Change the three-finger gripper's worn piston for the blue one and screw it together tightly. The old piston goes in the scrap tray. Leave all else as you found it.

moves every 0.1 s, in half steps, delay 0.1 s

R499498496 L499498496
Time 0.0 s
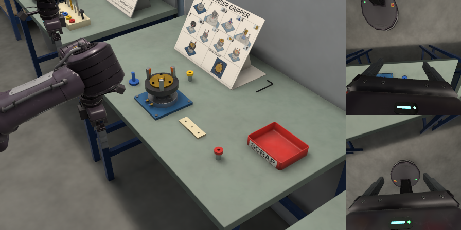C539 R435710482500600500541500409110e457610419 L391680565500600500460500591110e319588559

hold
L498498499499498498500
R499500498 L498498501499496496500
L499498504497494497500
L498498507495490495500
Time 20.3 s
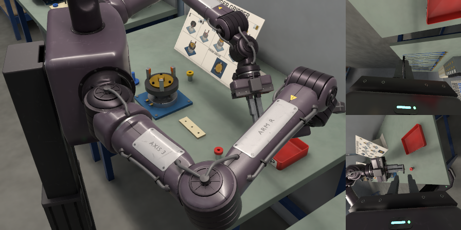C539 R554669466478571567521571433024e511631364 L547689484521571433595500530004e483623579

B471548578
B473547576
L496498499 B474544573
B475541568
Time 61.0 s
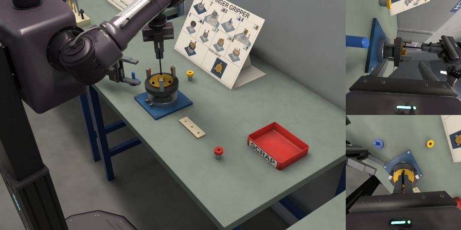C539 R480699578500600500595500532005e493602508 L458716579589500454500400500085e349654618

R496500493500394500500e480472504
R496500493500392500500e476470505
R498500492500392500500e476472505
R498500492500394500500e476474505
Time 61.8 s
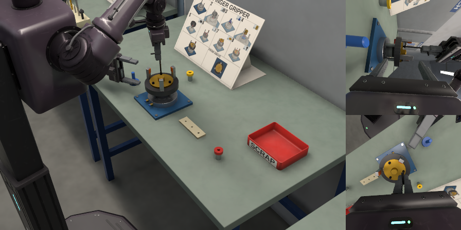C539 R479699575500600500463500593005e486591508 L458716579589500454500400500085e349654618

R505500495500392500500e502506501
R505500495502394499500e504506501
R505500496502394499500e502504501
R506500498502392499500e502504501
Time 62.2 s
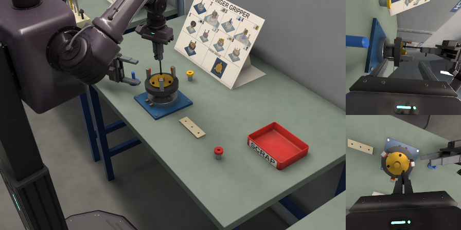C539 R480699575500600499407500537005e486591507 L458716579589500454500400500085e349654618

R506500498502394499500e504506501
R506500500502394499500e508510500
R504500501502392499500e507510502
R505500503502392501500e503506503
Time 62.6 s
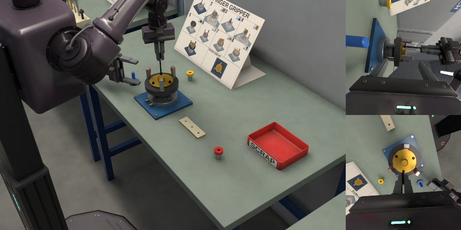C539 R481698575501600499410500457005e487591507 L458716579589500454500400500085e349654618

R503498503502402501500e501506504
R501492502502438499500
R500482500
R499472498
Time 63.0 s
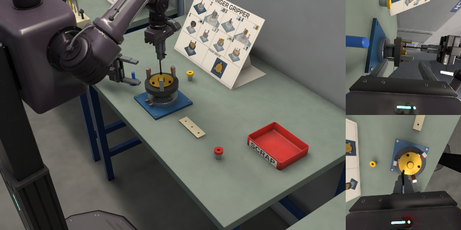C539 R482697575501600500440500420005e486590507 L458716579589500454500400500085e349654618

R499470496501508502500
R494480487501542502500
R491492482500580500500
R488498480500598500500
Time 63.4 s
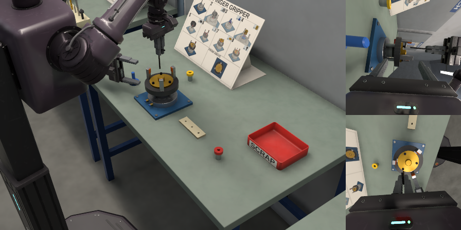C539 R480693574500600500418500443005e489590504 L458716579589500454500400500085e349654618

R486496481500602500500
R486496481500600500500
R486496479500600500500
R486496479500600500500e515516494
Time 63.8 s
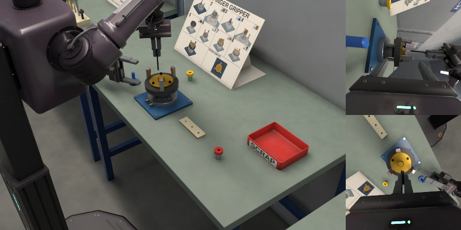C539 R477692570500600500401500516005e495596501 L458716579589500454500400500085e349654618

R488496479500602500500e511510495
R488496479498602501500e513514494
R486496481500600500500e515520496
R486496481500600500500e509510495
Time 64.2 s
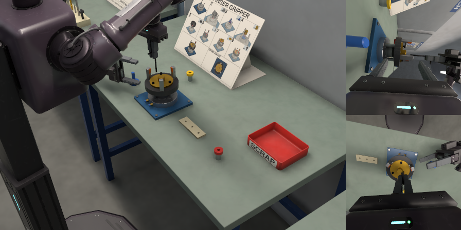C539 R474692567500600500440500580005e498599499 L458716579589500454500400500085e349654618

R488496480500600500500e504500493
R486496479500600500500e504500493
R486496481500602500500e500496494
R493496490501608502500e500500500
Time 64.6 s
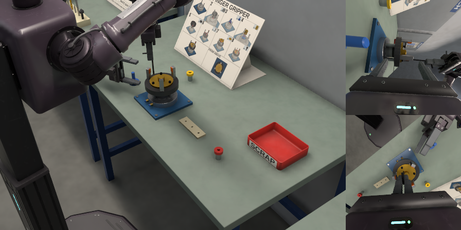C539 R472691563501600500513500599005e499598497 L458716579589500454500400500085e349654618

R499498498501614502500e497498503
R505500503500616500500e498502507
R505500503500616500500e496500507
R504500499500616500500
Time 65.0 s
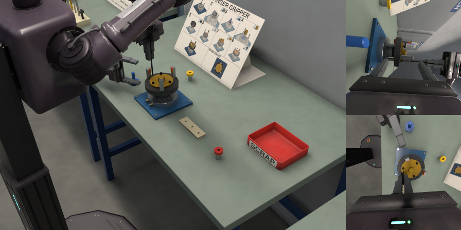C539 R472691564500600500584500554005e498598497 L458716579589500454500400500085e349654618

R504498499500608500500e499500502
R503498497501568502500
R501498498500524500500e494492502
R499500496
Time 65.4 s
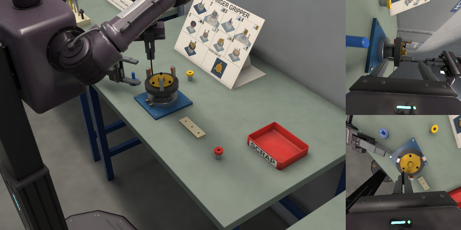C539 R473691564500600500600500505005e498597497 L458716579589500454500400500085e349654618

hold
hold
hold
R501498496
R502498493
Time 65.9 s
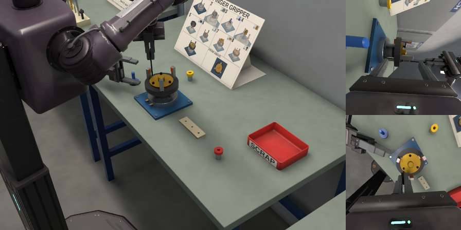C539 R473691564500600500600500505005e498597498 L458716579589500454500400500085e349654618

hold
hold
hold
R499520498500498500500
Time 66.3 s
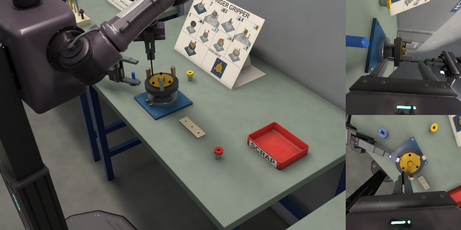C539 R473691563500600500600500505005e498597497 L458716579589500454500400500085e349654618

R500538500500496500500
R498536499
R499524498
R499518496
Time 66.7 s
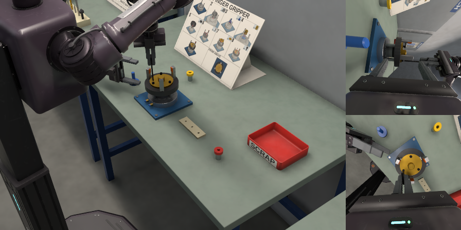C539 R473698564500600499600500507005e499601500 L458716579589500454500400500085e349654618

R499514496
R499508496
hold
hold
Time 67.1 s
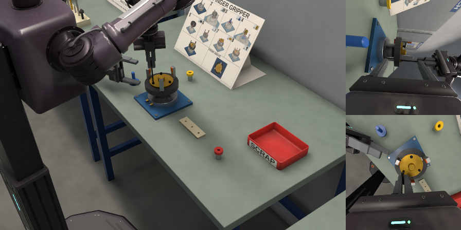C539 R473700564500600500600500507005e499602500 L458716579589500454500400500085e349654618

R499502496501454502500
R496502495501408502500e488478501
R494502493502392499500
R493502491502390499500e480472504
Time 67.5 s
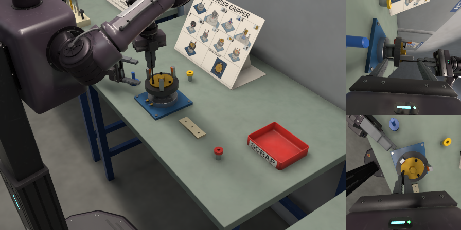C539 R472700564500600500582500557005e497598500 L458716579589500454500400500085e349654618

R495502491500388500500e480472504
R497502490500390500500e480474504
R499502490500390500500e480474504
R499502490502390499500e478474502
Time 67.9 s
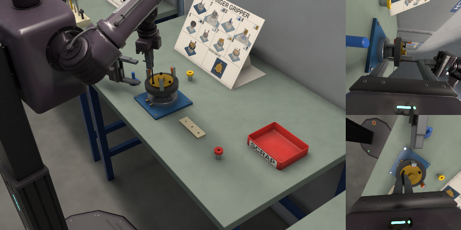C539 R472700562499600500513500599005e493592500 L458716579589500454500400500085e349654618

R502502491501390498500
R502502491499390498500
R504500493500390500500
R506500492502390499500e490490501
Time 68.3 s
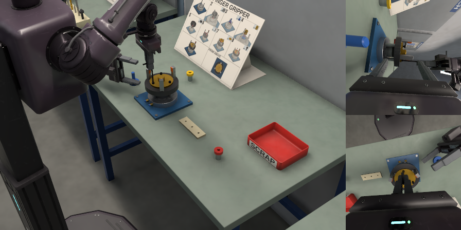C539 R472700561499600500436500577005e488586500 L458716579589500454500400500085e349654618

R507500494502390499500e500500500
R507500496502390499500e502504501
R507500496502392499500e504506501
R506500498502390499500e504506501
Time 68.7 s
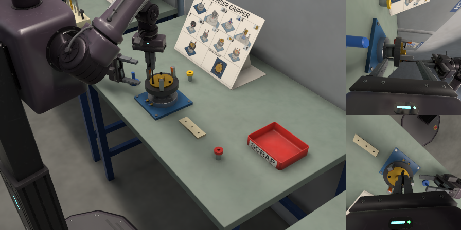C539 R473700560500600500400500504005e489586499 L458716579589500454500400500085e349654618

R506500500502390499500e503506503
R504500501502392499500e504508505
R505500503502392499500e505508505
R503500503502390499500e500504506
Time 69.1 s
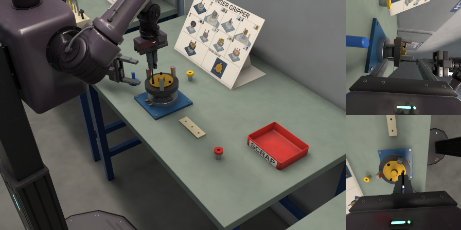C539 R474700561500600500430500429005e489586499 L458716579589500454500400500085e349654618

R503500503502390499500e500506506
R501500504500392500500e498504507
R499500504500392500500e498504507
R499500502502398499500
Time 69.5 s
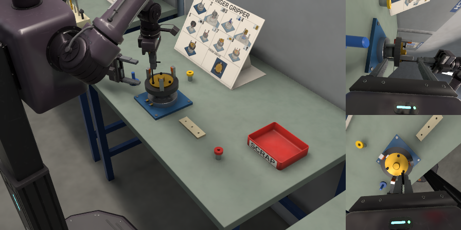C539 R475700562500600500505500400005e489587500 L458716579589500454500400500085e349654618

R498494501502436501500
R499488498500486500500
R498488494500546500500
R500494492500594500500
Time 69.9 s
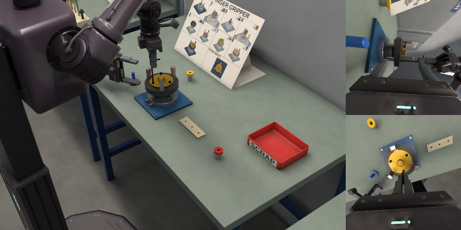C539 R475698563500600500518500402005e488586499 L458716579589500454500400500085e349654618

R501498489500614500500
R500500492500616500500
R497500490500616500500
R495498491500616500500e522526496
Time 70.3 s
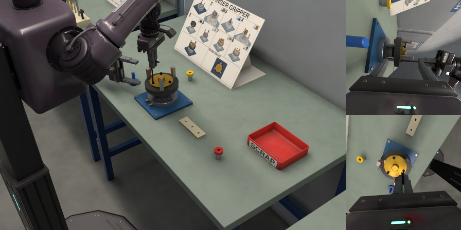C539 R475698561500600500436500423005e495592497 L458716579589500454500400500085e349654618

R494498493500614500500e518524499
R495498495500616500500e517526501
R493500496500616500500
R493500496500616500500
